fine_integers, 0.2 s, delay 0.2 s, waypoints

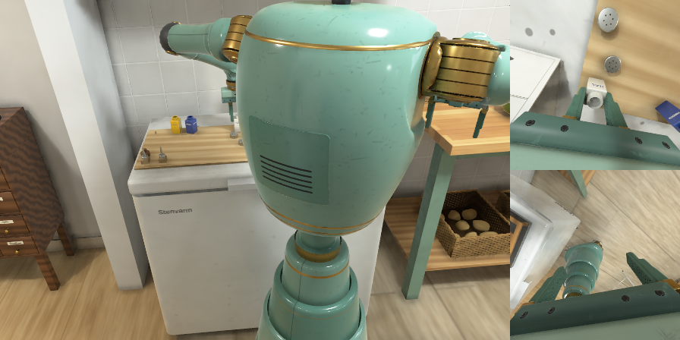R 354 -210 200, 0 0 -100, 0 -100 0, 110. L 348 534 63, 0 0 -100, -67 74 0, 33. Base. Camera -722 -341 673, 68 51 -52, 58 -81 -4
35401,-21012,19956,-31416,2,7,11000,34849,53409,6350,11302,-29287,-49,3317,0,0,0

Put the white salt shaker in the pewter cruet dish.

35397,-21037,20015,-31410,3,-2,11000,34849,53409,8350,11222,-29347,-32,0,-4,8,4
